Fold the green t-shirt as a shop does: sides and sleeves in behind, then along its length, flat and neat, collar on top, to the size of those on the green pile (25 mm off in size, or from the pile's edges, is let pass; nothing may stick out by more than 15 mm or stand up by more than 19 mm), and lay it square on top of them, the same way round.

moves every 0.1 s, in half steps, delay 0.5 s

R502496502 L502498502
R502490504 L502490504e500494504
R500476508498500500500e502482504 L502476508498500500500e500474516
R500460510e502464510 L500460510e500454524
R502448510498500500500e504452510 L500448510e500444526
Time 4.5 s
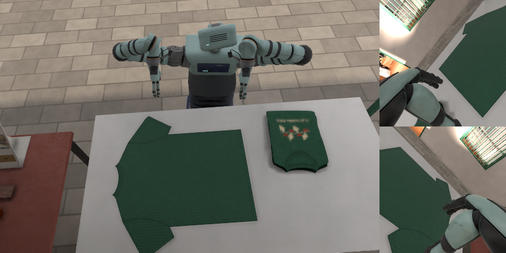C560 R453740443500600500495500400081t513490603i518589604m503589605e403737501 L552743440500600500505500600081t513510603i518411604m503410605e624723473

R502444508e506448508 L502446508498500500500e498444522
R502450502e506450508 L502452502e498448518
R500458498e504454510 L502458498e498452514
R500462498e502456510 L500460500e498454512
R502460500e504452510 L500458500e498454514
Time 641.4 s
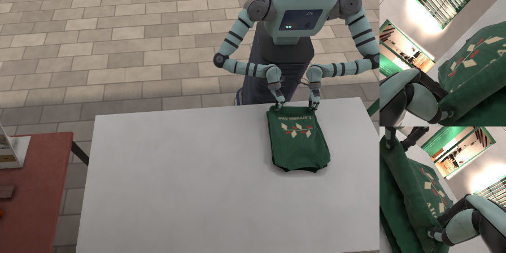C560 R610799447498595467532470410000t519526605i518541605m503536604e535767511 L655799444499595468492532594003t508476604i517462604m504459606e727751487

R500510510488500500500e500506512 L500510510490500500500
R500510510490500500500 L502510510490500500500
R500508510490500500500 L502510510490500500500
R502506510490500500500 L500508508492500500500
R502506508492500500500 L500506508492500502500
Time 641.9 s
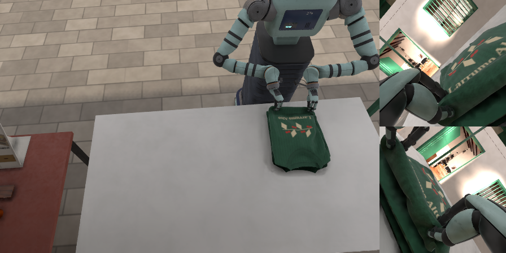C560 R610802448497590457533460414000t519526605i518541605m503536604e535770516 L655802446498590457491543590003t508476604i517462604m504459607e727756490

R500504506 L500504506
R500502504498500500500 L502502504498500500500
hold
hold
hold
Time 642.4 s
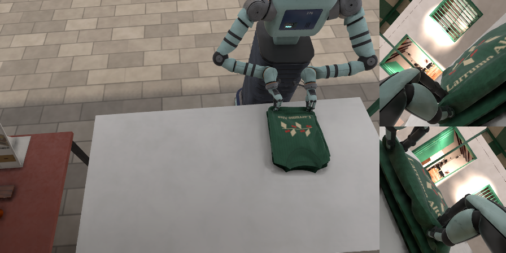C560 R610805450497586448533452419000t519527605i518542605m503536604e535773520 L655805448497586449491551586003t508476604i517462604m504459607e726760493

R500498500t497524490i497484492m501496497 L500496496500502500500t507475491i498511494m500509494
R500494496t495512496i499497498m500506500 L500494494t505486496i500498499m499498497
R500490494500502500500t494498499i500512500m500518501 L502490492t504500500i500484502m499488499e500488490
R500486492t493492500i500517500m500518501 L502486492t504505500i501480501m499486499e500486490
R500486496502500500500t494490500i499517499m501516500 L500488496t504508500i499480500m500484499
R500490504504500500500t496490500m501511500 L500490504502500500500t503508500i499488499
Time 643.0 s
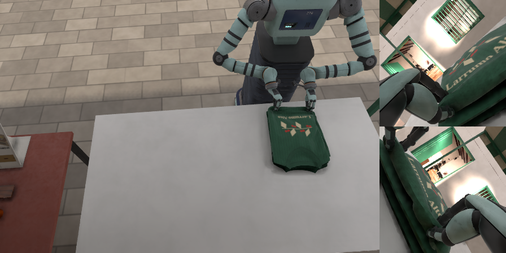C560 R610805451497585447533451419000t519527605i518542605m503536604e535773521 L655805448497585447491552585003t508476604i517462604m504459607e726761494

R500492512508500500500t499496500i499504500m501506500 L500490512508500500500t501503500i499496500m500495500
R500492518510500500500t500499500 L500490518512500500500
R500490520514500500500t501501500i500498500 L500490520514500500500
R502486520520500500500 L500488520518500500500t499499500i500501500
R502480516522500500500e498488484 L500482518522500498500
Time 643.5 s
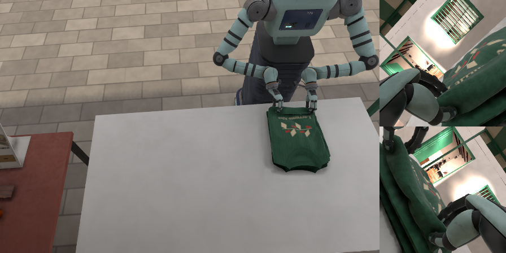C560 R610803449497585448532452419024t513520605i518559605m503556605e535772520 L655803446497585448492552585025t513480604i518441605m503443605e726758492

R500474512522500498500e498484478 L500474512522500498500
R498466500524500498500 L500466500524500500500e502474482
R500458488526500500500 L500456486526500500500e502462474
R500448470528500500500 L500448470528500498500e498454470
R499442456528500500500 L501442458528500498500e494448468
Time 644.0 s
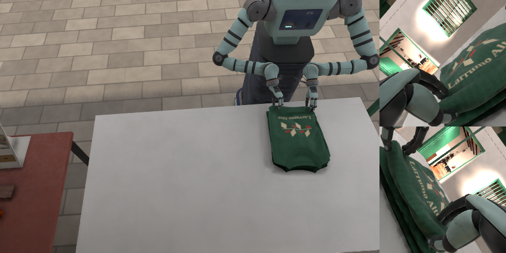C560 R610801454497592460532463413029t513518604i517560605m503560605e534772519 L655801451497592460492540591029t513482604i517440605m503440605e728758493

R501436448526500500500 L499438448526500500500e492442466
R501434444524500498500 L499434444522500500500
R501436446518500498500 L499436446516500500500
R501442454510500500500 L499442452510500500500
R500464474504500500500 L500462472
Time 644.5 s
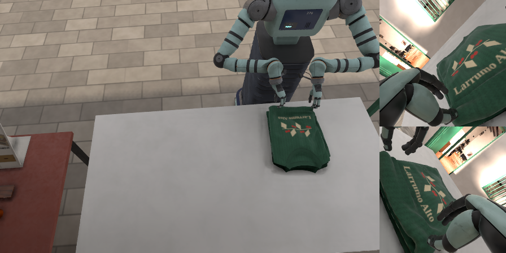C560 R610791451499599483532484406029t513519604i517560605m503560605e535766510 L655791448499599483492517598029t513481604i517440605m503440605e728750487

hold
R500496502 L502496502500500500500
R500496502500500500500 L502498504
hold
hold
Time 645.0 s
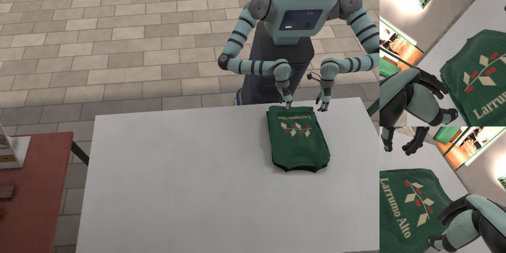C560 R610776437499600500532500405029t513519604i517560605m503560605e539752494 L654775434499600500493500600029t513481604i517440605m503440605e725736480

hold
hold
R502498502
hold
hold
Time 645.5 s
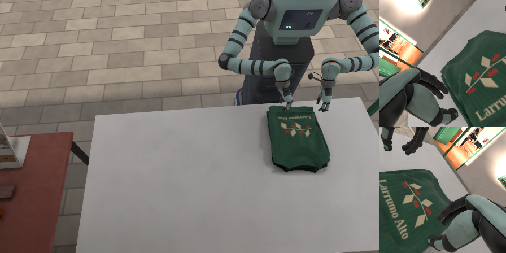C560 R610775436500600500532500405029t513519604i517560605m503560605e540751493 L654775434499600500493500600029t513481604i517440605m503440605e725735479

hold
R508500490t500494500i500506500m500506500 L502500484t500506500i500494500m500493500
R516504476500502500500t500492500i500508500m500507500 L504502466500502500500t500508500i500493500m500492500
R518506472t500493500 L505502458500504500500i500493500
R518506472 L505504460500504500500
R516506472498502500500 L503506464498504500500
R516508476m500501500 L503506464498504500500
R514510478498502500500 L504508466
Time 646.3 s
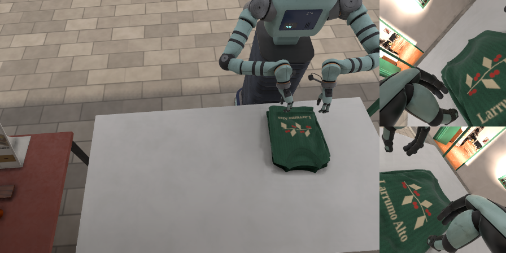C560 R611776434500600500531500405033t513517604i517562605m503563605e541751492 L655775431500600500493500600033t513483604i517437605m503437605e724735479

R514510476 L504508466498502500500
R514512476500502500500 L504510466498504500500
R514512478 L506512466498504500500
R514512478498502500500 L504512468498504500500
R514514480 L504512468
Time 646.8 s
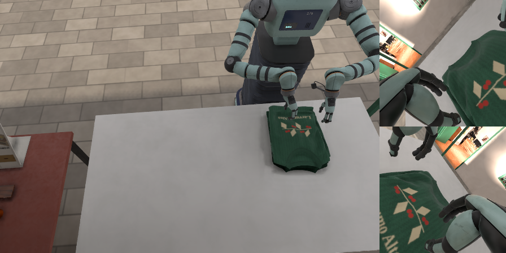C560 R615779426499600500530501405044t513511604i517567605m503567605e547752489 L656778419500600501496499600044t513489604i517432605m503432605e722736478

R512514482498502500500 L504512470500502500500
R512514482 L504514472500504500500
R512516482500502498500 L504514472498504500500
R512518482 L504516472498504500500
R510518484498502500500 L504518472
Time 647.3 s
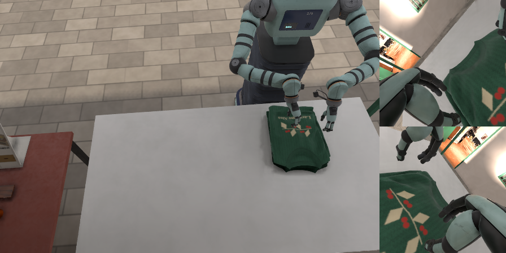C560 R619783419499600500528500404044t513511604i517567605m503568605e554752486 L657782409500600500500500600044t513489604i517432605m503432605e718737478

R510520486498502500500 L502520474498502500500
R510522486 L502522476498502500500
R510524486500502500500 L504526476500504500500
R508526486 L504526476
R508526488498502500500 L502526478498502500500
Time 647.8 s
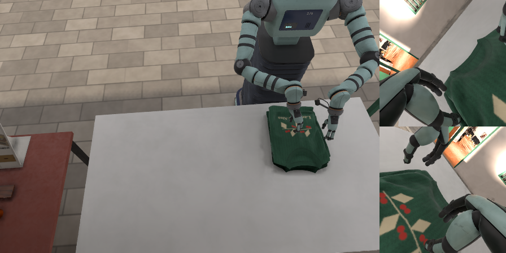C560 R622788413500600501527501404044t513511604i517567605m503568605e560753485 L658787401500600500503500600044t513489604i517432605m503432605e713738476

R508524488 L502528478498502500500
R508524490 L502528480
R504526494 L502528488
R502526500 L500528498
R498516504 L500518502
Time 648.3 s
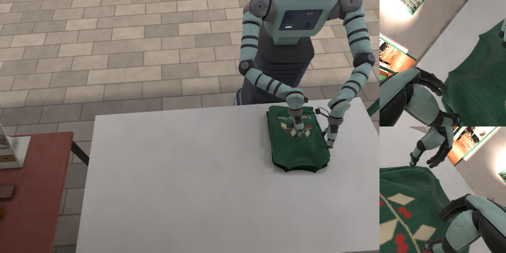C560 R625796408500600501525501403044t513511604i517567605m503568605e566754484 L658795393500600501505499600044t513489604i517432605m503432605e705740476

hold
hold
hold
R500498502i501500500
R500500502 L500498506
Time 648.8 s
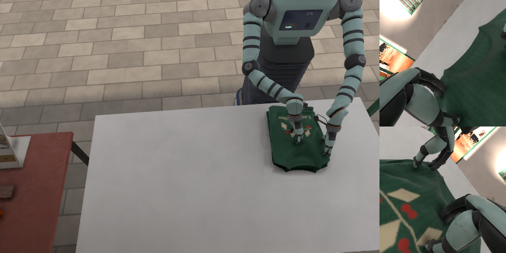C560 R626804406500600500525500403044t513511604i517567605m503568605e570755484 L658804389500600500506499600044t513489604i517432605m503432605e695742476

R500502502 L500500506
R500502502 L502502504
R500502502 L500502504
R500504504 L500502504
Ri500501501 L500502504
R500500502 L500502504
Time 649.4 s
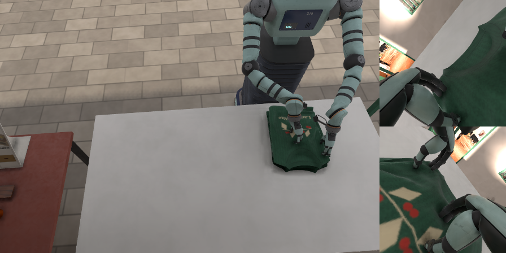C560 R626804406500600500525500403044t513511604i518567605m503568605e570756484 L658804389500600500506500600044t513489604i517432605m503432605e694742476

R500500502 L502502504
Ri499500500 L502502504
R500502502
Rt500499500
hold
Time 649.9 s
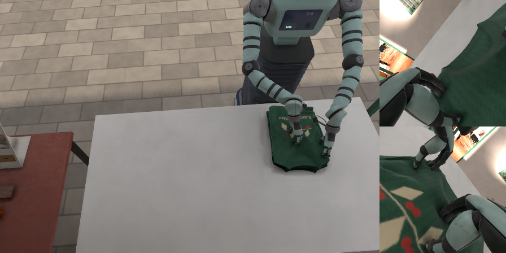C560 R626805406500600500525500403044t513511604i518567605m503568605e571756484 L658806389500600500506500600044t513489604i517432605m503432605e693743476

Ri500501500 Lt500500501m500500501
hold
R500498502t500498501 L500496504
R500486502 L500484506
R500474502 L500470506i501500500
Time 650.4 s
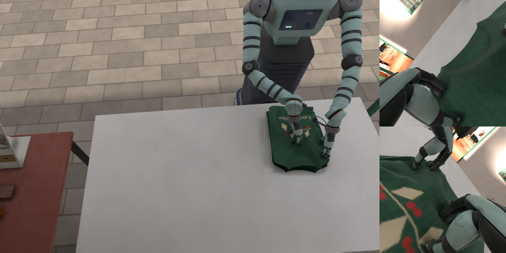C560 R626806406500600500525500403044t513511604i517568606m503568605e571756484 L658807389500600500506500600044t513489604i517432605m503432605e692743476

R498468502i500500499 L500460506
R494466502t500500499 L494458510
R490468502500498500500t500505499i500496500m500498500 L490466514500504500500t500500499i499500500m500500499
R486472500t501515497i500490499m500495499 L486474516500508500500i499500500
R480478498500496500500t500502500i500498500m500499500 L480480520500512500500
R472484496500492500500t500497500i500503500m500502500 L476484526500514500500
R470490496502492498500 L472488528500514502500
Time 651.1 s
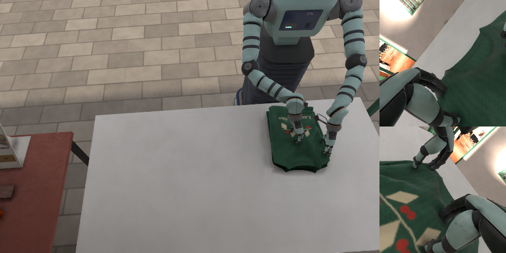C560 R626801406500600500525500403046t513510605i517568605m503568605e570755484 L658801389500600500506500600044t513489605i518432605m503432606e696742476

R468494496502492500500 L470494528500514502500
R468498496500492500500 L472500528500516500500
R468502496500494500500 L472502530502516500500
R472508498500494500500 L474504528502514500500
R478512498500494500500 L476510522500512502500
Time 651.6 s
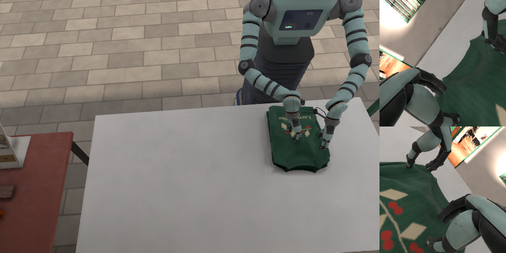C560 R620796405500600500529500404039t513514604i517565605m503567605e565753483 L653795394500600499516500599044t513489604i517432605m503432605e702741476

R486518500 L482518518500510502500
R494526502 L490524512
R498528502 L496528506
R500524502 L500530504
R500512502 L500518504
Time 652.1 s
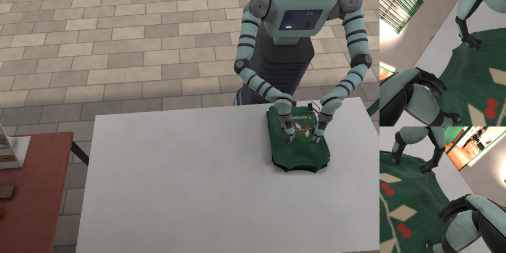C560 R612797404500600500535500406044t513512604i517567605m503568605e560753485 L645796401500600500529500596044t513489604i517432605m503432605e704743477

R500502504
R500498504
hold
hold
L502498502
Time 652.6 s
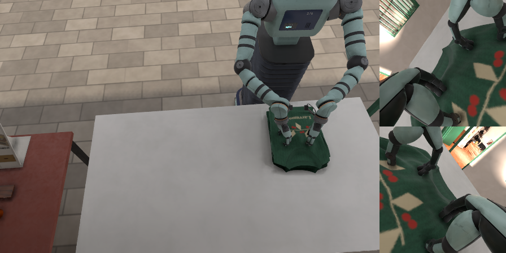C560 R611804403500600501536501407044t513511604i517567605m503568605e560755486 L643804403500600500532500595044t513489604i517432605m503432605e702747478

R500500502 L502500504
R500502502t500499501m500500501 L500502504
R502504502 L500502502
R502502504 L500502502m500500501
R500502504t500499500 L500502504
hold
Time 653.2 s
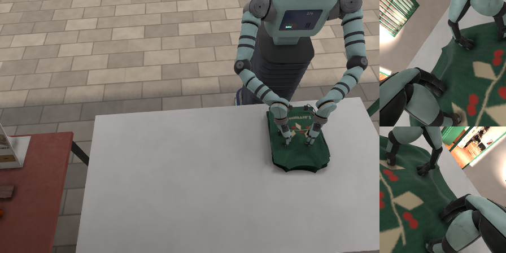C560 R611805403500600501536500407044t513512604i517567605m503568605e560755486 L643805403500600500532500595044t513489604i517432605m503432605e701747478

R500502502 L502500502
Rm500499500 L502500502
L500500502i501500500
R500502504 L500500502
Lt500501501m501501499
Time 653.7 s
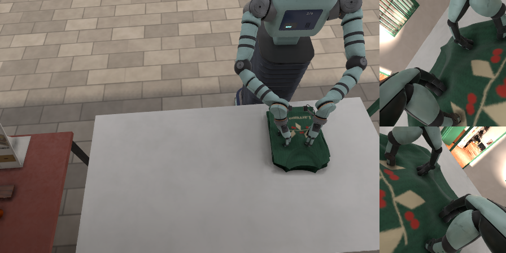C560 R611806403500600500536500407044t513511605i517567605m503568606e561755486 L643806403500600500532500595044t513489604i517432605m503432606e701748478

R500502502i501501501
hold
Rm500500499
hold
Lm499500500
Rt501499499i500501499 Li499500500
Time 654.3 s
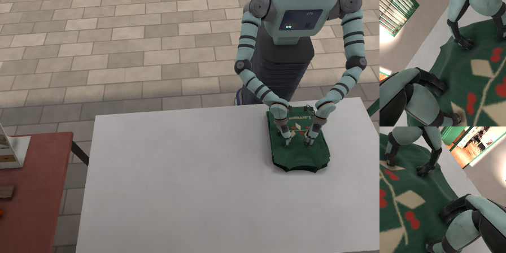C560 R611806403500600500536500407044t512511605i517567605m503567605e561756486 L643806403500600500532500595044t513489605i518433605m504433605e701748479

Rm500500501
hold
Lt499502500i500499501m500499501
R500492504m500501501 L500490502t499508499i500493500m500492500
R500478504 L500476502t499515499i500485500m500485500
R500468504 L502464504t500523498i500478498m500481500
R502464508t500500501 L506458506t501517498m500484500
R504466514i500499501m500499500 L510464508500496500500t501509499i500492499m500491500
R504474520i500499500 L510474510500490500500t500501500
R504482524m500499499 L512484512500486500500i500502501
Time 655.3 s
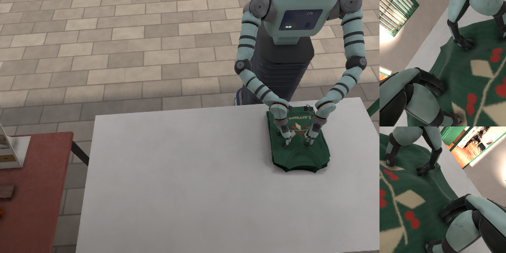C560 R611806403500600500536500407045t513511604i518568605m503568605e561755486 L643806403500600500532500595046t513490605i517431606m503431605e701748478

R506486530500502500500 L514488512500482500500
R508490534 L518490512500480498500
R509492536500502500500 L518492514500480498500
R509494536500504500500 L518494516500480500500
R509498536 L518498516500480500500
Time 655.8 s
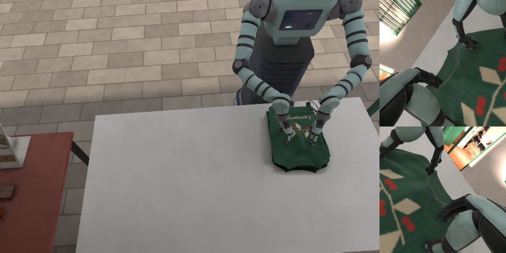C560 R611798406500600500536500407045t513510605i518568606m503568606e557754486 L645797404500600500529500596081t513511603i517411604m503411605e705745478

R511500536 L518502516500480500500
R511504536502502500500 L520502514500480500500
R508506532 L518504512500480500500
R506508528500502500500 L514508512502482498500
R504514520 L510516510502486498500
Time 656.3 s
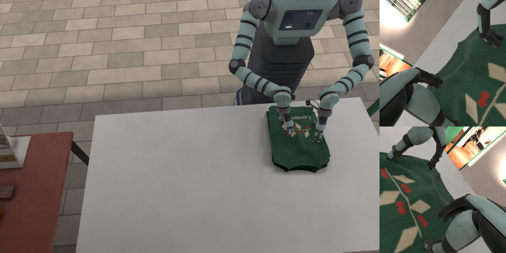C560 R613796414500600500534500406044t513511605i518567605m503567605e553757489 L649796407500600500511500599081t512510603i517412605m503411605e709747479

R504522514 L508524508500494500500e498506504
R502528510 L504530506e498506504
R500528504 L502532504
R500522502 L500524502
R500508502
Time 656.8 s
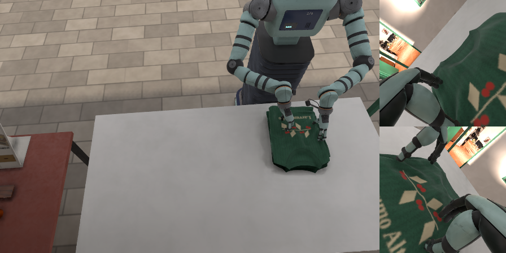C560 R616798423500600500532500405044t513511605i518567605m503567605e551761493 L654798410500600500492500600081t512510603i517412605m503411605e711749480

hold
hold
Rt499501500m500500501
R502498502i500501501 L504498502
R504498502 L506498502t501500500m500501500
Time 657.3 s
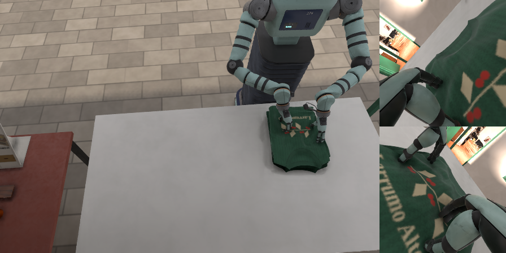C560 R616805424500600500532500405044t513511605i518567605m503567605e552764495 L655806410500600500489500599081t512510603i517412605m503411605e710752482

R506498502 L508496502
R506498502 L508496502
R506498502 L508498502
R506498502 L508498502
R506498502i499500499 L508498502t499500500
R506498502t501500499 L508498502
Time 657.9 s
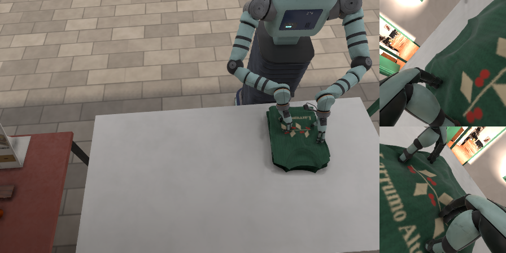C560 R617805424500600500532500405044t512511605i518568606m503568606e553764495 L656806410500600500489500599081t513510603i517412605m503411605e710752482

Rm500501499 Lt499499500m501500500
R502496502 Lt499499500
Ri501500500
Lm500499500
Rt500500501 Lt498500499
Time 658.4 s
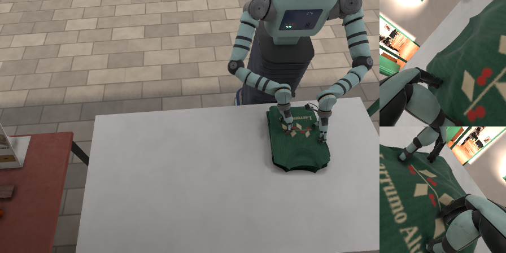C560 R618806424500600500532500405044t512511605i518568606m503567606e554764495 L657806410500600500489500599081t514510603i517412605m503412605e712752482

R500500502m501500501
R500502502 L502500502t499499499m499500499
R500502502 L502502502
R500504502 L500504502t500497501
R502504502i500500501 L500504502t500496501
L502504502t500495502
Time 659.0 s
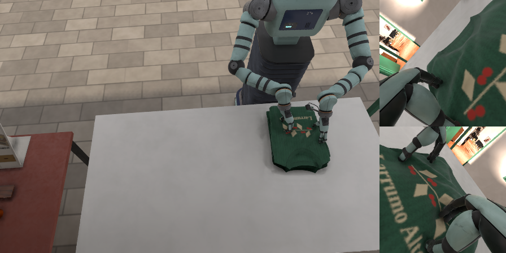C560 R618805424500600500532500405044t513511604i518567605m503568605e554764495 L658806410500600500489500599081t513509603i517412605m504411605e712752482

R500502502m499500500 Lm500500501
Lt500497501
Lt500498500
Rt501499500i500501500 Li501500500
Lm499500501
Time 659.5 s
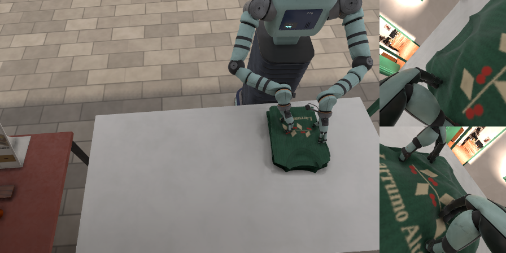C560 R619806424500600500532500405044t512511605i518567605m504568605e554764495 L658807410500600500489500599081t513508603i517412604m503411604e712752482

Ri500501499
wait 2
R500486500t501504500i500496500m500495500 L502486500t500488503i500505501m500505500
R500470500t501509499i500494500m500497500 L502470502t500484502i500510501m500510500
R500462502t501518497i500489499m500494499 L500462502t500484501i500512501m500511500
R498460504t502525494i500484497m500492498 L500458506t500491500i500512500m500511500
R498460504t500497500i500501500m500499500 L500458510t500494499i500511499m500511499
R500498504t499489502 L500498504t500494500i500510500m500511500
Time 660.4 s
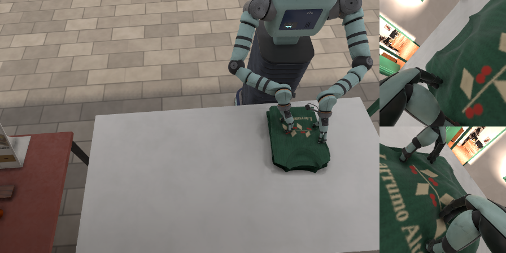C560 R619806424500600500532500405044t512511605i517568605m503568605e554764495 L658807411500600500489500599081t513507603i518411604m503411606e712752483

Lt500499500m500512500
Lt500498500i500505500m500505500
R500496500 Lt500498500i500504500m500505500
Lt500497499m500500499
Rt500502500m500499500 Lt500497500i500503500m500501500
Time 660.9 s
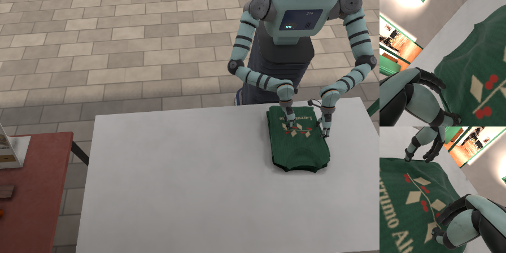C560 R618798424500600500532500405019t514527602i517556604m503561604e553761493 L658798411500600500489500599048t513489605i518429605m503427605e714750482

R504488496t500505500i500496500m500495500 L502486502500502500500i500501500
R508476488 L504474502500506500500t500501500i500499500
R512476484 L508470502500508500500t499502500i500498500m500499500
R514482480500502500500i501500500m500499500 L510470502500510500500t499503500i500498500
R516488476500506500500t501508498i500496499m500498499 L512472502500510500500
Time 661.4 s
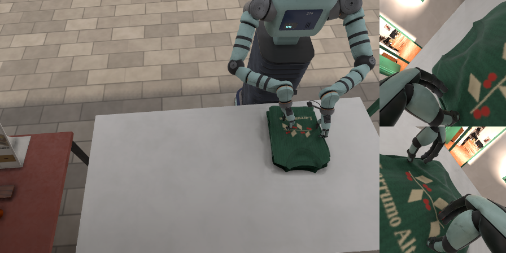C560 R618800424500600500532500405035t512516604i517563605m503563605e553762494 L658800411500600500489500599037t513485604i518436605m503436605e714750482

R518492476498508500500t500501500i500499500m500499500 L512474502500512500500t500501500
R516494474498508500500t501506499i500496500m500498500 L516476500500514500500
R518494474500506500500t500497501i500502501m500501501 L520480500500514502500
R518496474500506500500i500501501 L524482500500514502500
R518500472498506500500m500501500 L526482500500514500500
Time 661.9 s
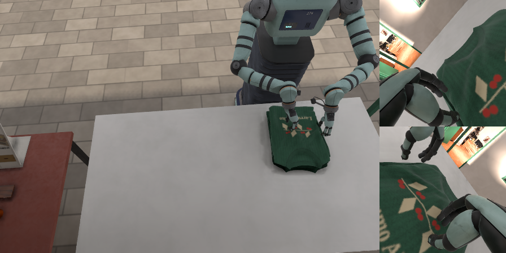C560 R621796420500600501531501405026t512520604i518559605m503559605e556760490 L660794411500600500496500600038t513486605i518435605m503435605e717748482

R516506474498508500500 L526482500500516500500
R514510476498508500500 L526482500500516500500
R510516484t500499500 L524480500500516500500
R504522492498502500500 L522478502500516500500
R500526498 L520476502500516500500
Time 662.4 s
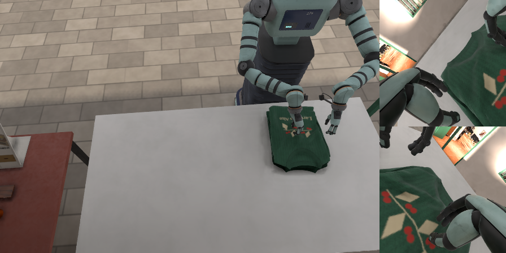C560 R626795412500600501524501403023t513522604i518558605m503558605e565757486 L665789410500600500509500600039t513487605i518435605m503434605e723745483

R500528502 L518476502500516500500
R500520502500500500500 L512482502500510500500
hold
L500496502
R498498504
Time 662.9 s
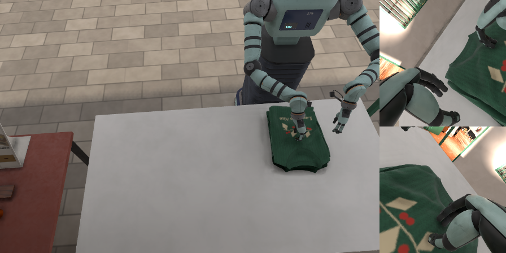C560 R629801406500600500520500402025t513521604i518558606m503558605e573755484 L672785409500600500524500597039t513487605i518435605m503434605e730742485

Ri500499499
hold
R498496502 L498498502
R496496502t500499500
hold
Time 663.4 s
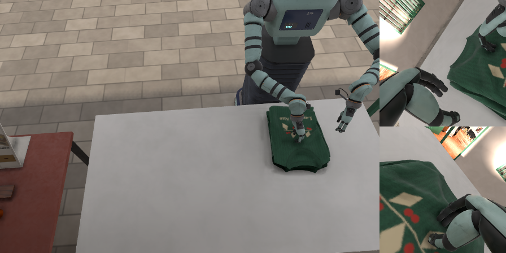C560 R629805406500600500520500402025t513521604i518558606m503558605e574756485 L675782409500600500530500595039t513487605i518435605m503434605e733740485

hold
L498496502
R498500502
R498504502
R500506502i500501500
R500506502i500501501
R498506502
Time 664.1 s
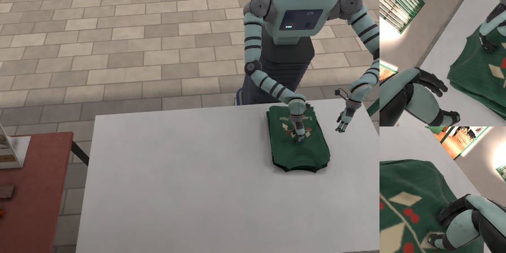C560 R628805406500600500520500402025t513520604i518557605m503558605e574757485 L674782409500600500530500595039t513487605i518435605m503434605e733740485

R498508504
Rm500500501
hold
R498506502t500499501 L498498500
hold
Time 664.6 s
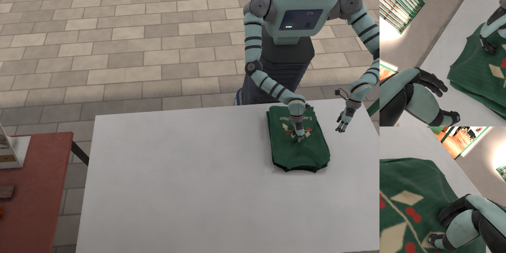C560 R629806406500600500520500402025t513521604i518558605m503558605e574757485 L674782409500600500530500595039t513487605i518435605m503434605e733740485

R498508502
hold
R498506504m500501500
Ri501502501
Rt501499500
Rm500501501
hold
Ri500502500
hold
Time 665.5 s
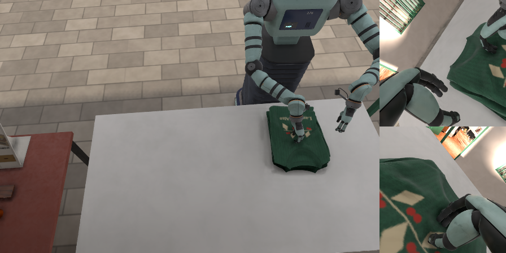C560 R629806406500600499520499402024t512521605i518557605m503557605e575757485 L674782409500600500530500595039t513487605i518435605m503434605e733740485

Rt501499500
Ri500502500m500502500
hold
Lt500501500i500499500m500499500
L500506494500496500500t500507500i500493500m500494500
Ri500502501 L502516484500490500500t500512500i500488500m500488500
L504522480500486500500t500517500i500484500m500484500
Rm500501501 L502522480500484500500t500518499i500483499m500482500
L502524482500484500500
Rt501498500 L500524482498484498500i500493499
L502524484498484498500
